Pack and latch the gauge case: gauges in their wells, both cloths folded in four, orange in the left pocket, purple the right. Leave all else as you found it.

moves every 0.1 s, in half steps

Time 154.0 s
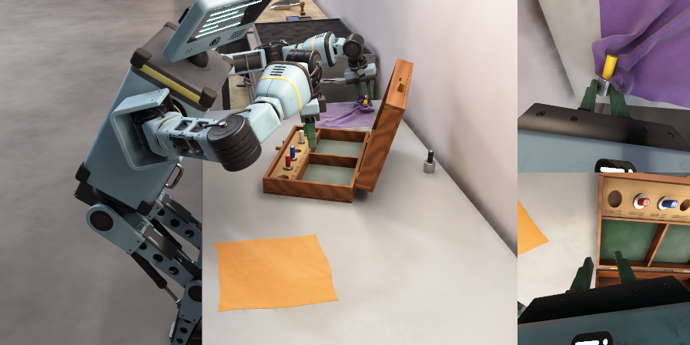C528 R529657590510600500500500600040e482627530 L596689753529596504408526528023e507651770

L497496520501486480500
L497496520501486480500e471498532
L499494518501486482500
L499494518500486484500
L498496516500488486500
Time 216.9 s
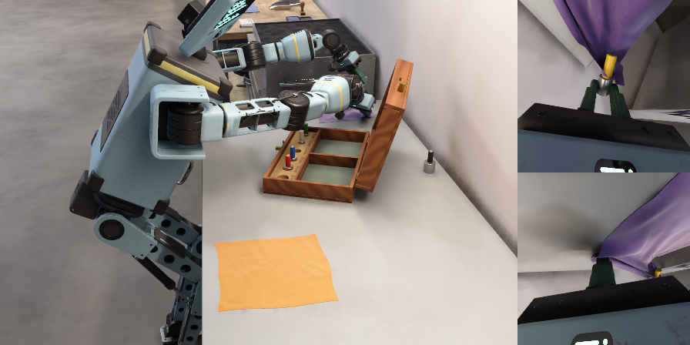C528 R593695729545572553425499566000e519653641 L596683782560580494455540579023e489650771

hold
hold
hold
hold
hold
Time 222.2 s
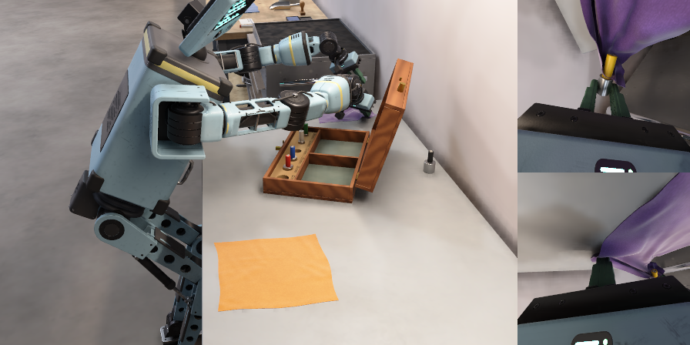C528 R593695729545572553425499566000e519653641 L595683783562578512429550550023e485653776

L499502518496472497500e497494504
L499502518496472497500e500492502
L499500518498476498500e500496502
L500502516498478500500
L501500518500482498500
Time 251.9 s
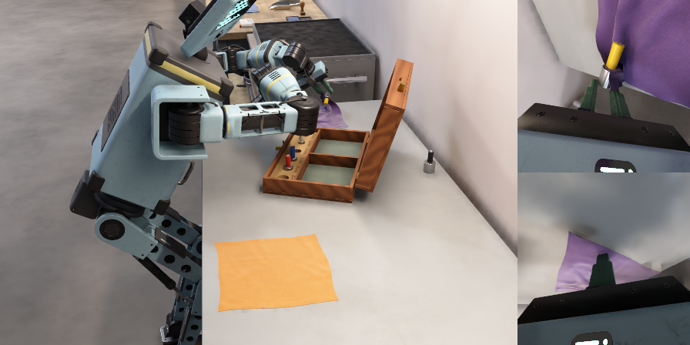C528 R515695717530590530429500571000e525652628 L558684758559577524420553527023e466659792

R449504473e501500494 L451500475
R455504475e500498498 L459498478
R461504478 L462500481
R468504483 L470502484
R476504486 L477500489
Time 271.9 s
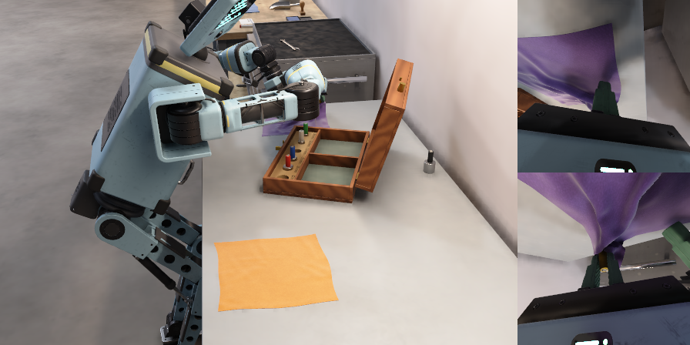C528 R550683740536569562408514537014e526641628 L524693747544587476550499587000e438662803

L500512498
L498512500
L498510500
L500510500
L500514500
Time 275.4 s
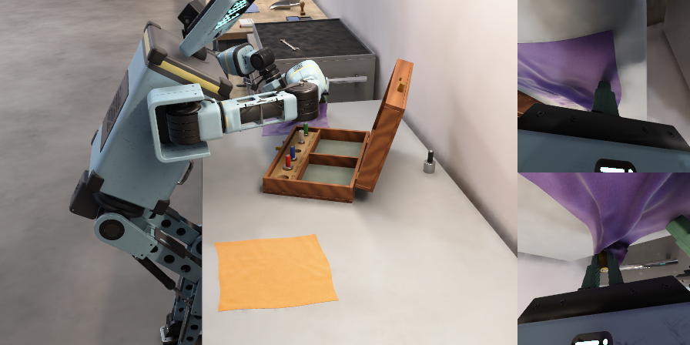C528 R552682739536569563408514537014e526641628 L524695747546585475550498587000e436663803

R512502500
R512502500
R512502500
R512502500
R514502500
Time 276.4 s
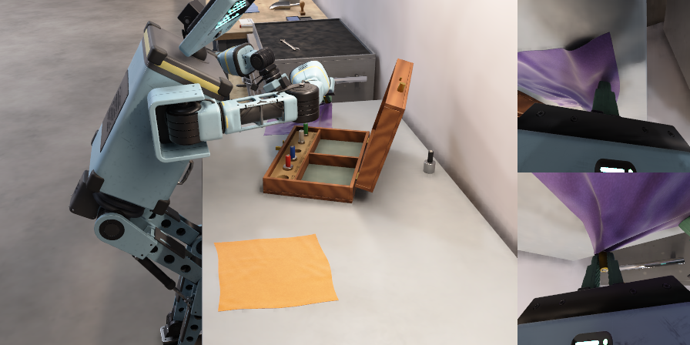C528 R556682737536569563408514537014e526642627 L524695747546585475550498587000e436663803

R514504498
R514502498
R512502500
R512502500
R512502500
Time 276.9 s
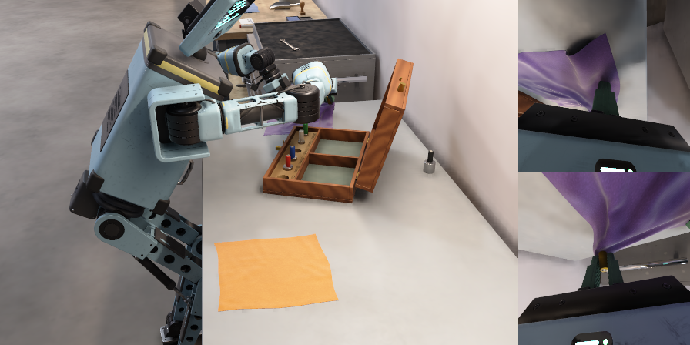C528 R559682737536569563408514537014e526642627 L524695747546585475550498587000e436663803

R514502498
R514502498
R516502498
R516502498
R516502498
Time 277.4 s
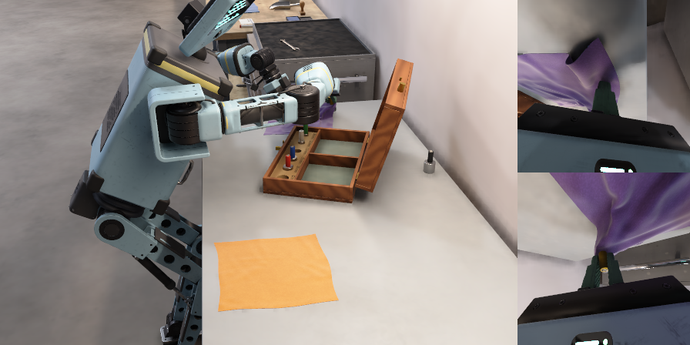C528 R561683736535570563408513536014e526643626 L524695747547585475550498587000e436663803

R519500497
R521500497
R521500497
R523498497
R523498495
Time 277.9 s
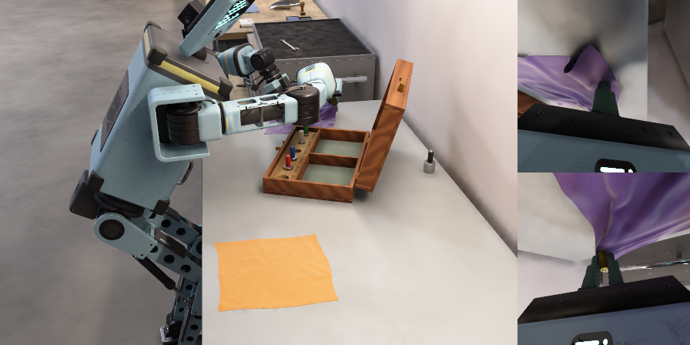C528 R562683736534570563408512536014e526644626 L525695747547584475550498587000e436663803

R523498493
R525498493
R527498492
R529498492
R532498490
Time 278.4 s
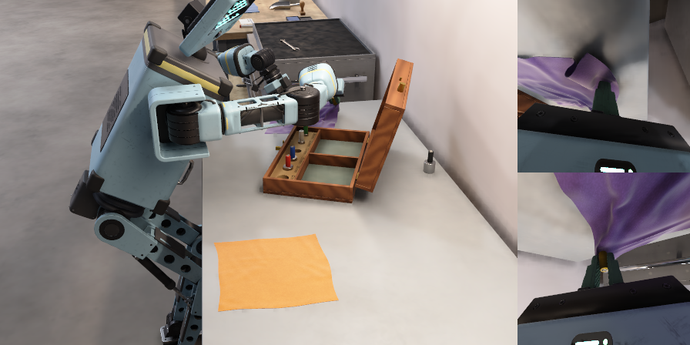C528 R564683735533570563407512535014e526644626 L525695746548584475550498587000e436663803

R532496490 L492544503
R530496490
R532496490
R534498489
R534498489
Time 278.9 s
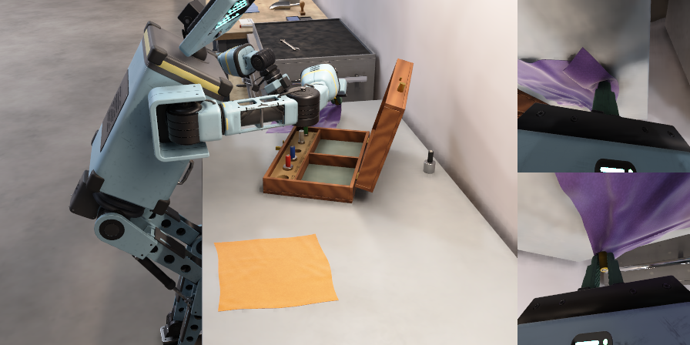C528 R565683735532570564407511535014e526644626 L525695746548584474550498587000e436663802

R532496488
hold
hold
hold
L485546504
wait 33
R532494490
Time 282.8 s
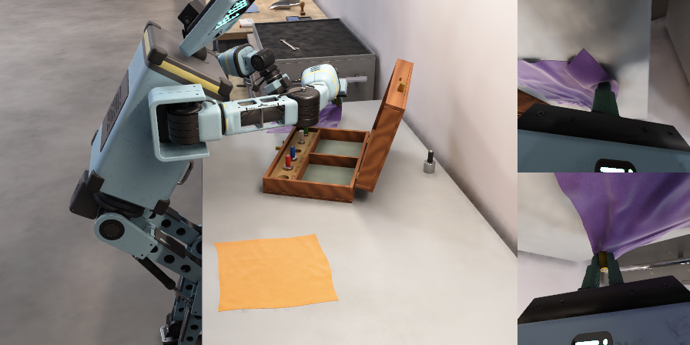C528 R566683735532570564407511535014e526645626 L526695746549583474550498587000e436663803

R534494489
R536496487
R538496487
R540494485
R540494485e503486494
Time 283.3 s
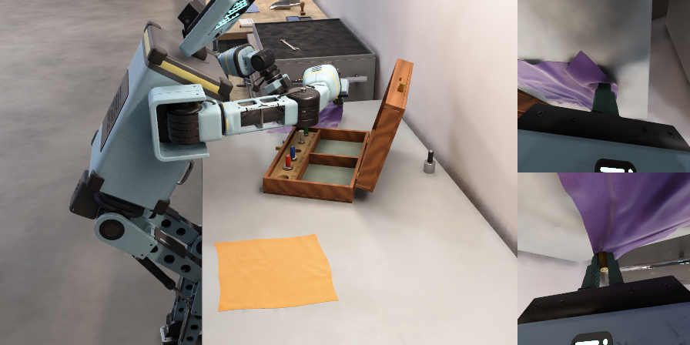C528 R567683735531570564407510534014e526645626 L526695746549583474550498587000e436663803

R538494485
R540492485
R543492484
R540494485
R543494484
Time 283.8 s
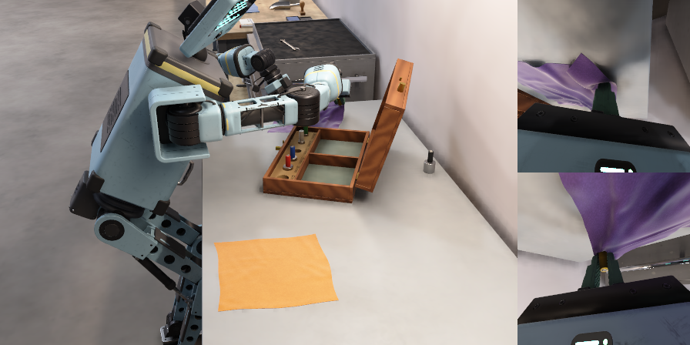C528 R568683734531570564406510534014e526644626 L526695746550583474550497587000e436664803

R545494484
R545494482
R547492482
R547492480
R549492481 L481548505
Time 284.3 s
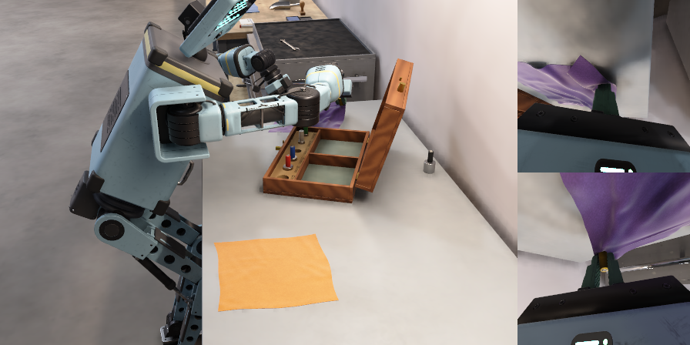C528 R569684734530571564406509533014e526645627 L527695746550582474550497587000e437664802

R549492481
R502504502500500500500
hold
L477548507
hold
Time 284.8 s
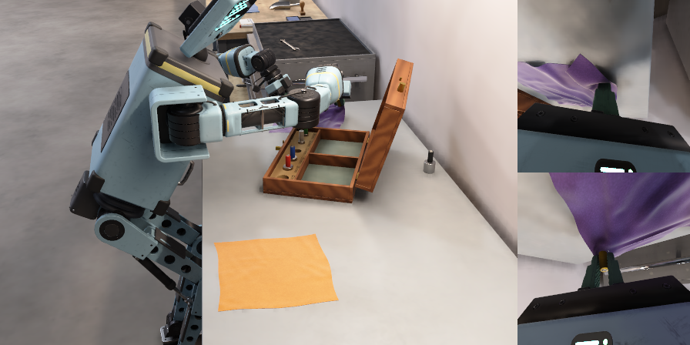C528 R567684735527571565405507532014e526646627 L526695746550583474550497587000e437664803

hold
hold
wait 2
R508496497499504496500
R502496500499506494500
R495498503497508492500
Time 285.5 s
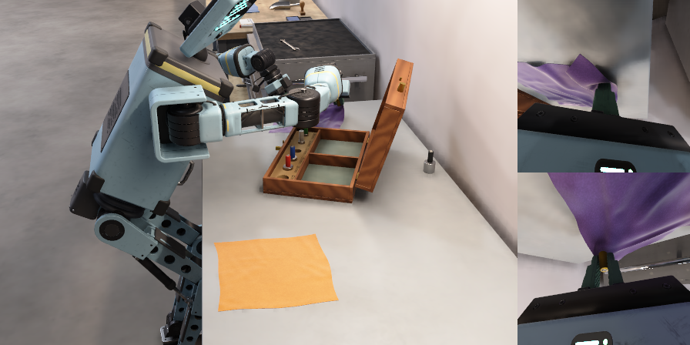C528 R567684735529571565406508532014e526645627 L526695746549583474550497587000e436664803

R489498505497508492500
R485498506499506494500
R485500508499504494500e500484502
R487500508499504496500
R491500509498502498500 L489546505
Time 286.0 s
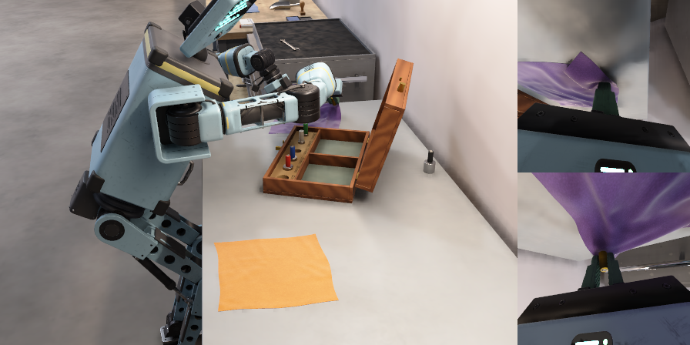C528 R563683736537569562408515538014e526642627 L525695746548584475550498587000e436663803

R495502505
hold
hold
hold
hold
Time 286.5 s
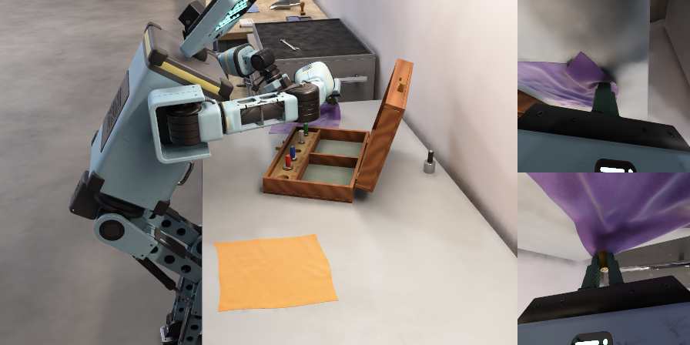C528 R562683736537570562409515538014e526642627 L525695746548584474550498587000e436663803

hold
R503502505
R505504507
hold
hold
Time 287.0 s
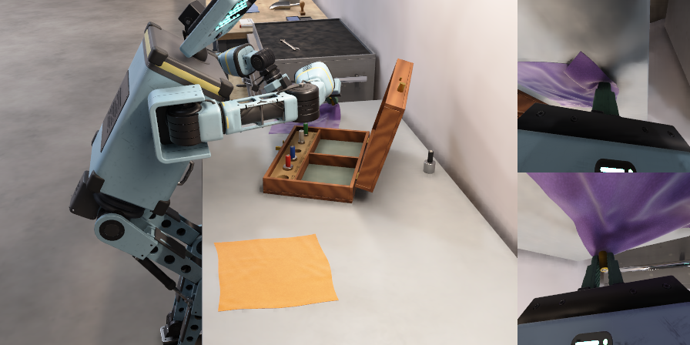C528 R562684737537570562409515538014e526642628 L525695746548584474550498587000e436663803

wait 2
L492542503
L492528503504500515500
L494510501503498519540
L501496496502492516540
L507484493503486510540
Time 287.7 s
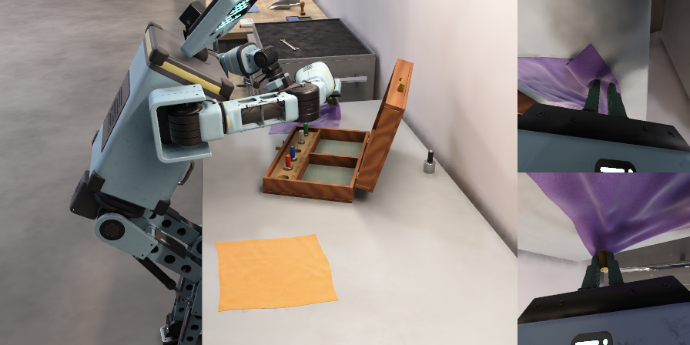C528 R562684737537570561409515538014e526642628 L525694746541588477546501589022e440664802

L509480491501478504540
L510484489500472502531
L509490491500472500500
L507492493500476500500
L505494495500482500500
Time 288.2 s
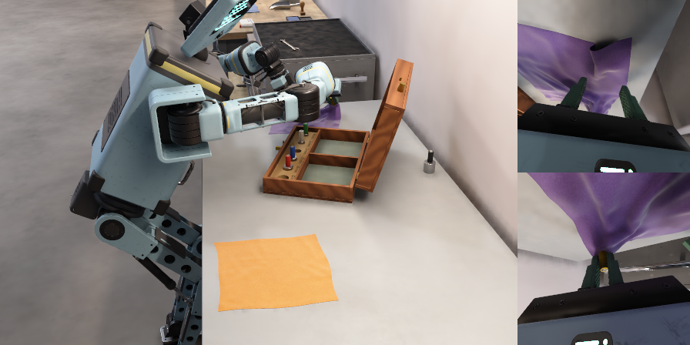C528 R562684737537570561409515538014e526642628 L527690744544589487525502597060e448665799

L505496497500488500500
L503500496500494500500
hold
hold
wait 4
L498502502
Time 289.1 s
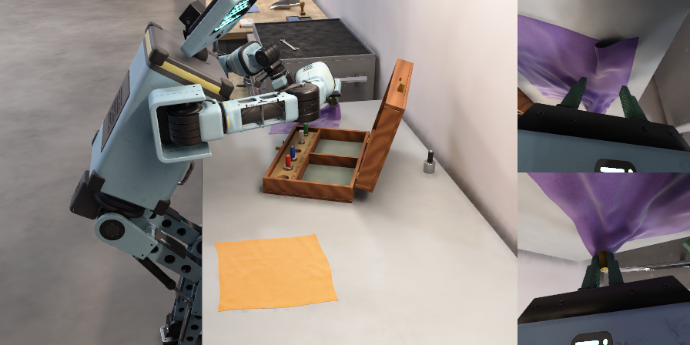C528 R562684737537570561409515538014e526642628 L528690743545589489521502598060e449666798

hold
L500500500
hold
L502500500
L510502499
R502500498 L521504497500500498500
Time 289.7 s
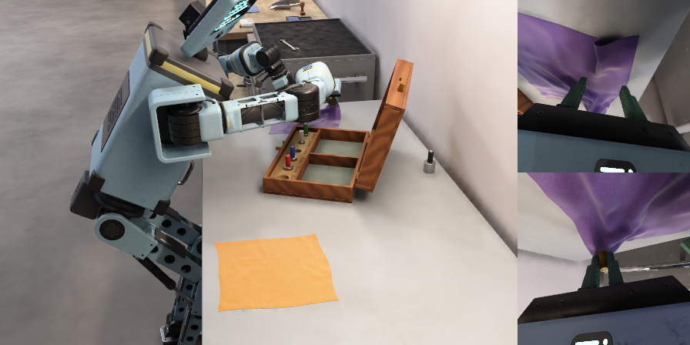C528 R562684737537570561409515537014e526642628 L529691743545589489521502598060e450666798

R505500497 L533508497501500496500
R506500497 L539508497501500496500
R506500499 L541508498501498494500
R506500499 L537508497
L529506498501500496500
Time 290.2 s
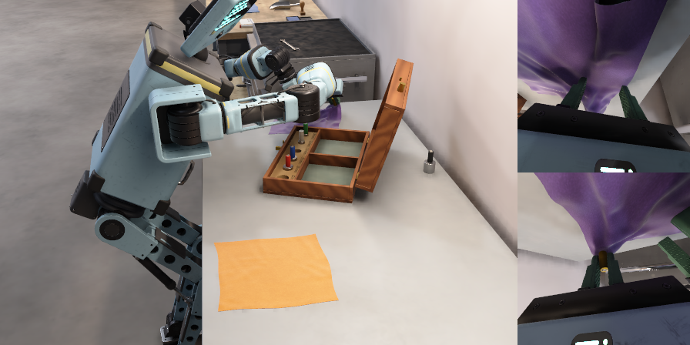C528 R564684736537570562409515538014e526642627 L539693743548587490520500598060e456669795

R502500498502500502500 L521504497
hold
R500500498500500500500
hold
hold
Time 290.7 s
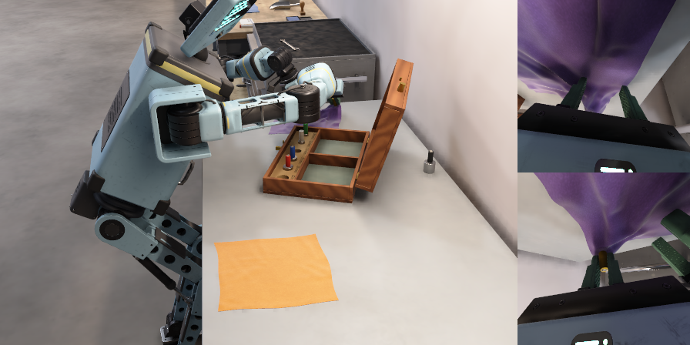C528 R564684736536570562408514538014e526643627 L541693742549587490520500598060e457670794

hold
hold
R500498498 L500500500
R499496496
hold
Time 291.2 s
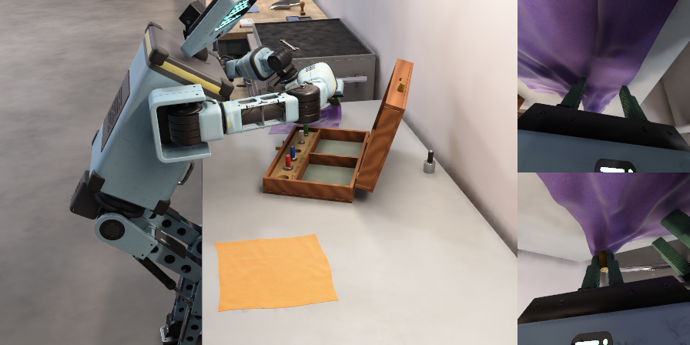C528 R564684736536570562408514538014e526642627 L541693742549587490520500598060e457670794

hold
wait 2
L500502500
L500506500
L500510500
L500510500
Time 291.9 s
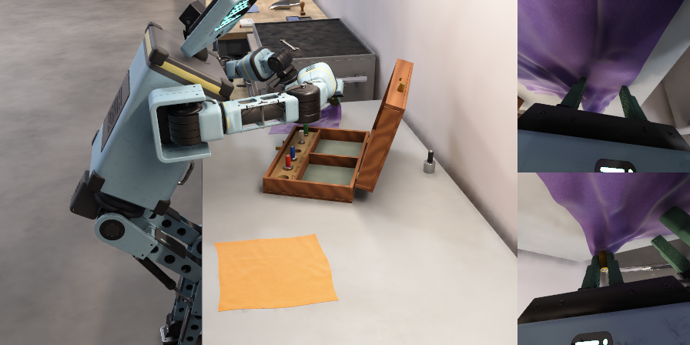C528 R564684736536570562408514538014e526642626 L541695742549587490520500598060e457670794

L500508500
L500508500
L500510500
L500500500
hold
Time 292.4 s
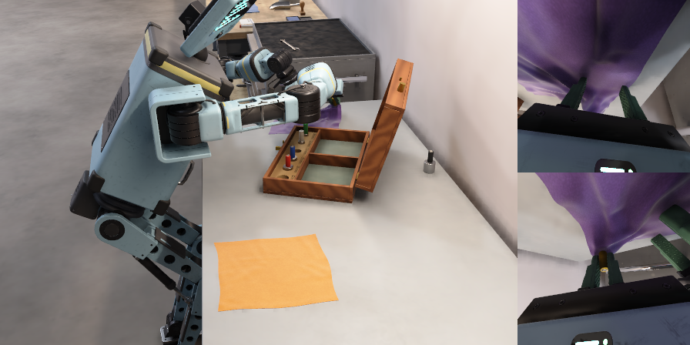C528 R564684736536570562408514538014e526642626 L541695742549587490520500598060e456670794

hold
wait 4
L500504500
L500506500
hold
L500508500500500500490
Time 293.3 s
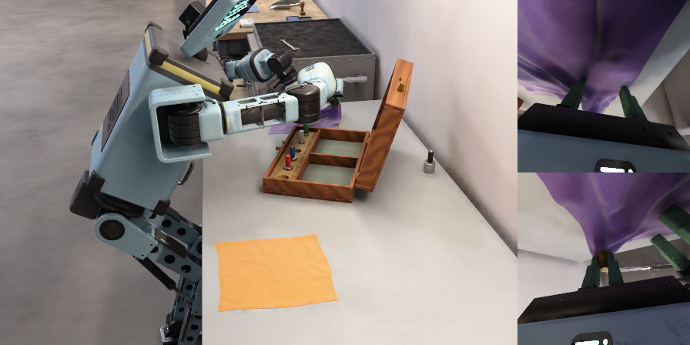C528 R564684735536570562408514538014e526642626 L541695742549586490520500598060e456670794

L500508500500500500490
hold
hold
L500508502502500502492
hold
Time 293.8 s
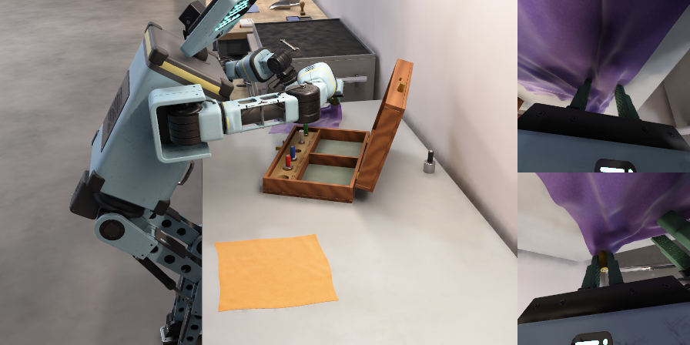C528 R564684735536570562408514538014e526642626 L541695742550586490521499598043e456670794

hold
hold
L500508500500500502492
hold
hold
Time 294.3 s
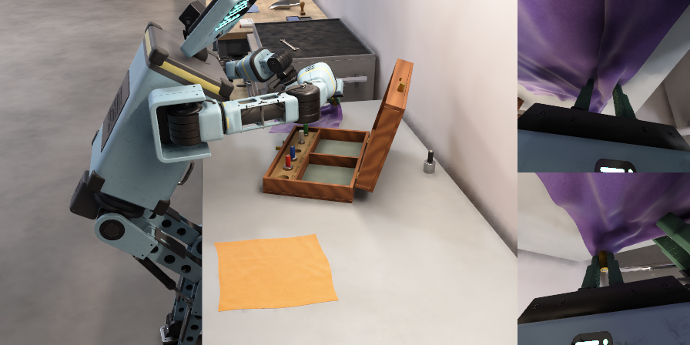C528 R564684735536570562408514538014e526642626 L541695742549586490521500598035e456670794

hold
L500510500500500500493
L500508500
hold
hold
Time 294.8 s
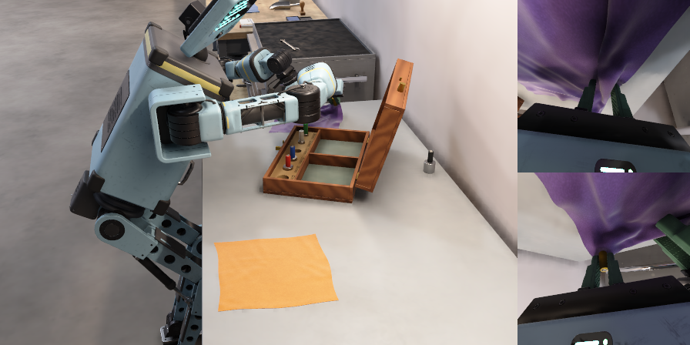C528 R564684735536570562408514538014e526642626 L541695742550586490521500598028e456671794

L500508502502500502492
hold
hold
hold
L500510500500500502492
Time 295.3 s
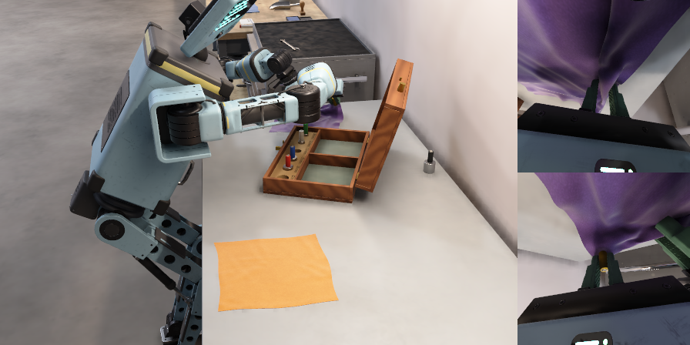C528 R564684735536570562408514538014e526642626 L541695742550586490521499598014e456670794

L500508500
hold
hold
L500508500500500500495
hold
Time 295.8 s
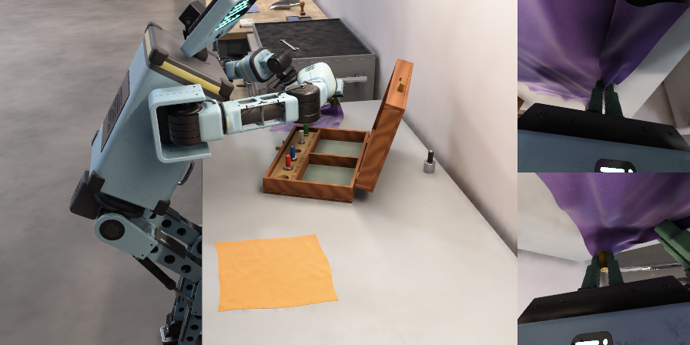C528 R564684735536570562408514538014e526642626 L541695742550586490521500598006e456671794

L500508502500500502495
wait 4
L500510500
hold
hold
L498504502
R500496500 L495498503
R500494500 L495492503
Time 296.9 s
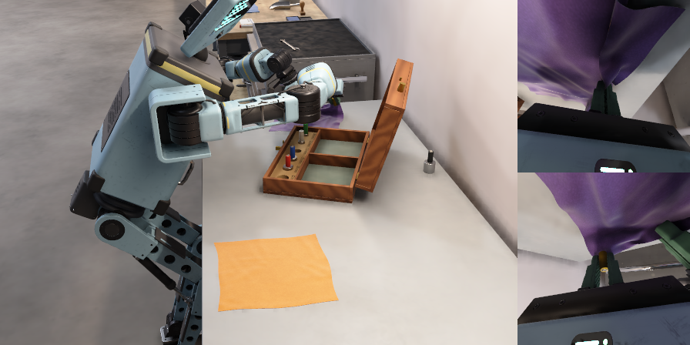C528 R564684735536570562408514538014e526642626 L541695743549586490521500598002e456670794

R500494500 L494486501
R500496500 L496490501
hold
hold
L500500500
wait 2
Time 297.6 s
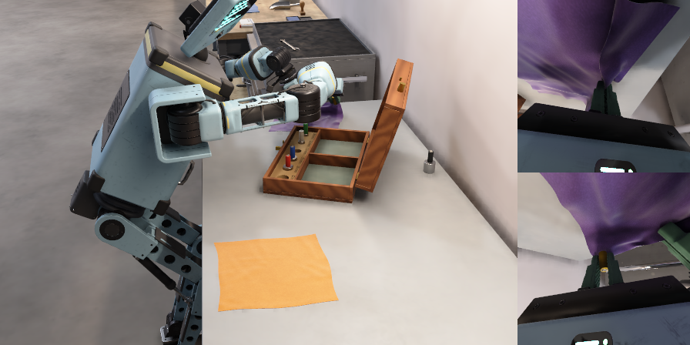C528 R564683736536570562408514538014e526642626 L540693743549587490521500598002e456670794

R502500498 L496500501
R504500499 L492500503
R506500497 L492500503
R506498497 L492500503
R508498497 L492502503
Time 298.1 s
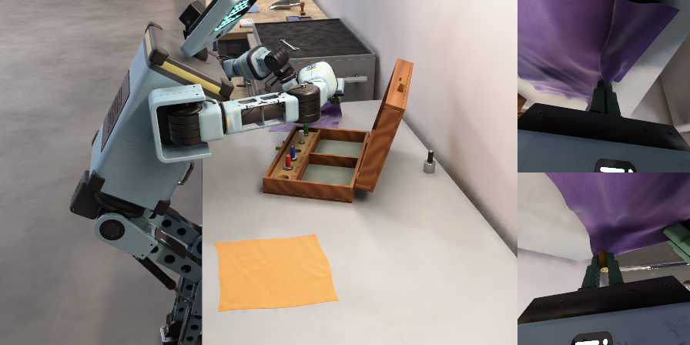C528 R564683735535570562408514537014e526642626 L538693743550586490521500598002e454669795

R511498495 L490502503
R513498494 L487502504
R515498492 L487502504
R517498492 L487504504
R521498491 L485504504
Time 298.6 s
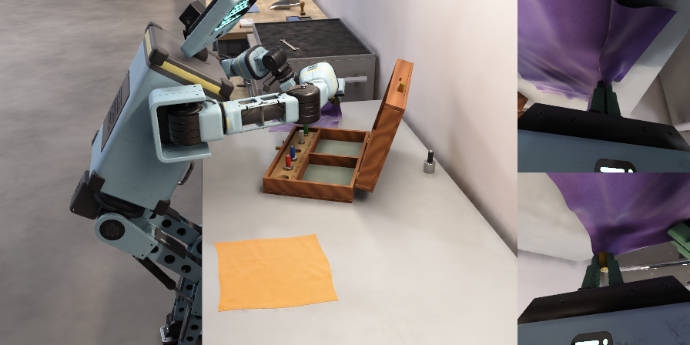C528 R564683736534570563407512536014e526643626 L537692744551586489521500598002e453669796

R522496489 L483506506
R524496489 L481506505
R528496488 L481506507
R530496486 L479506507
R532494484 L479508507
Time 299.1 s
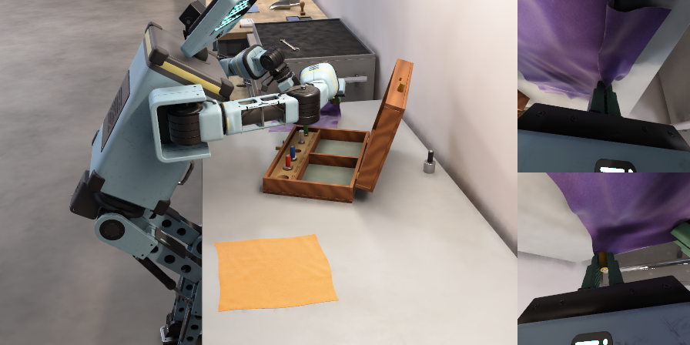C528 R564684736532570563407511535014e526643627 L535692744552585489521500598002e451669797

R535494483 L479508507
L481508507
hold
hold
hold
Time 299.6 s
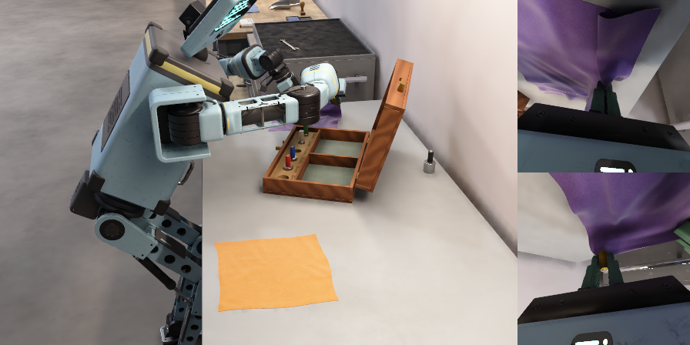C528 R565683736532570563407511535014e526644627 L535692745551585489521500598002e450668797

hold
hold
hold
hold
hold
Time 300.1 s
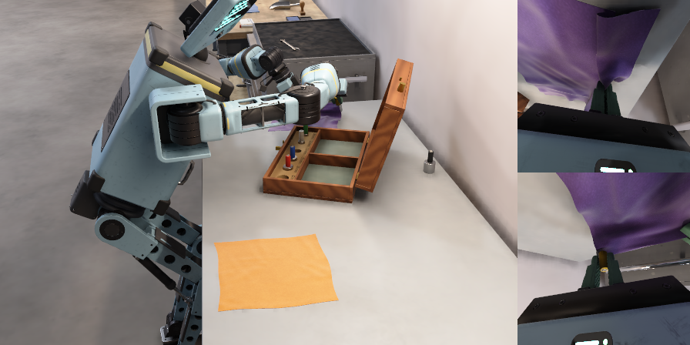C528 R566683735533570563407512536014e526643626 L534693745551585489521500598002e450668798

R524496489 L487504504
L487502504
R502500498 L494500501
L496500501
R502500498 L496500501
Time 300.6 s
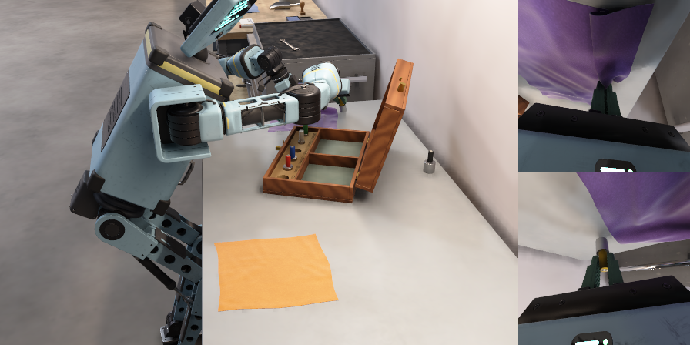C528 R569683734536570562408514538014e527643626 L532693746549587490521500598002e448668798

hold
R502500500 L496500501
R504500499
hold
hold
R500498500
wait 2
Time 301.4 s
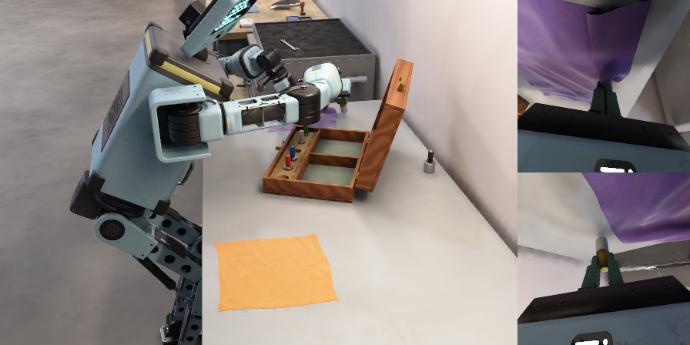C528 R570683734536570562408514538014e527643626 L531693746549587490521500598002e447668799

hold
R495488495 L500502500
R490474488 L500506500
R487460480 L498506500
R484452473 L498506500
